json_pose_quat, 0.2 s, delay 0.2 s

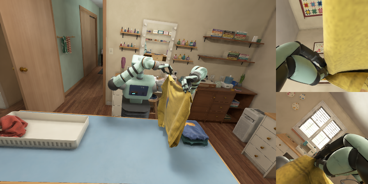R 413 176 1287, 0 65 -76, 0 76 65, 0, tips 15 42 102, 19 49 107, 4 42 105. L 713 181 1285, 82 -15 -55, -10 91 -40, 0, tips 12 -42 101, 19 -47 106, 2 -42 103. Base. Camera 1277 -150 1514, -91 12 -41, 8 99 11
{"right": {"position": [0.413, 0.176, 1.287], "rotation": [0.001, 0.000, -0.939, -0.344], "gripper": 0.000, "thumb": [0.015, 0.042, 0.102], "index": [0.019, 0.049, 0.107], "middle": [0.004, 0.042, 0.105]}, "left": {"position": [0.713, 0.181, 1.285], "rotation": [0.446, -0.138, 0.870, -0.157], "gripper": 0.000, "thumb": [0.012, -0.042, 0.101], "index": [0.019, -0.047, 0.106], "middle": [0.002, -0.042, 0.103]}, "base": [0.000, 0.000, 0.000]}

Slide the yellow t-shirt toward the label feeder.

{"right": {"thumb": [0.019, 0.072, 0.080], "index": [0.015, 0.018, 0.089], "middle": [0.004, 0.031, 0.097]}, "left": {"thumb": [0.018, -0.069, 0.082], "index": [0.015, -0.019, 0.089], "middle": [0.005, -0.032, 0.098]}}
